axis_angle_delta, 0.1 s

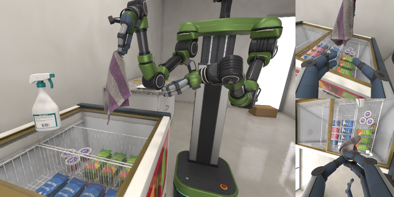R 617 -448 1205, 35 -15 -92, -92 -23 -32, 0, tips 0 -7 144, 12 8 146, -12 1 146. L 572 -273 1055, 23 -89 -39, -96 -26 3, 37, tips 0 28 145, 12 -27 147, -12 -26 146. Camera 1123 -187 1163, -93 -27 -25, -29 96 1

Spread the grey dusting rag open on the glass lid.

right position: 0.0 0.0 0.0; rotation: 0.83 -0.51 0.23 0.1; thumb: 0.0 3.0 -2.0; index: 0.0 -2.3 -1.3; middle: 0.0 -2.3 -1.5
left position: 0.8 -5.4 -3.3; rotation: -0.95 0.00 0.31 9.5; gripper: 3.8; thumb: 0.0 0.0 0.0; index: 0.0 0.0 0.0; middle: 0.0 0.0 0.0
